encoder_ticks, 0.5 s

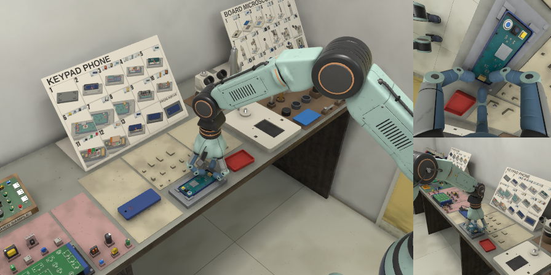R joints 1 34 82 0 53 18, 555 -8 26, 0 0 -100, 94 -33 0, 29, tips 0 -23 132, 19 11 133, -20 12 133. Torso joints 154. Camera 159 778 866, 36 -69 -63, -89 -46 0
2057,2434,2975,2051,2654,2258,29,0,-23,132,19,11,133,-20,12,133,154

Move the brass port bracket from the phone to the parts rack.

2058,2438,2976,2051,2649,2257,30,0,-22,132,19,11,133,-20,11,132,154
